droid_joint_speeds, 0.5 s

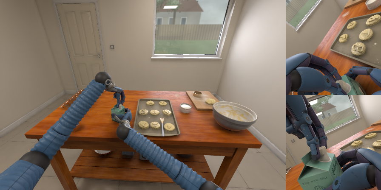R joints 45 6 -58 95 -26 -63 134, 816 224 55, 65 69 -31, 75 -65 12, 74, tips 15 -4 143, 23 85 143, 6 85 143, -11 87 138. L joints 56 30 -31 100 45 -92 16, 813 211 138, 1 0 -100, -93 36 0, 23, tips 15 -23 145, 24 -61 142, 7 -61 142, -9 -35 59. Torso joints 349. Camera 110 8 566, 89 5 -45, 5 -100 0

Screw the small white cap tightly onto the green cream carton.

[0.00, 0.00, 0.00, 0.00, 0.00, 0.00, 0.00, 0.50, 0.000, 0.000, 0.000, 0.000, 0.000, 0.000, 0.000, 0.000, 0.000, 0.000, 0.000, 0.000, 0.00, 0.01, 0.01, -0.03, 0.13, 0.04, -0.18, 0.92, 0.000, 0.000, 0.000, 0.000, 0.000, 0.000, 0.000, 0.000, 0.000, 0.000, -0.002, -0.002, 0.000]
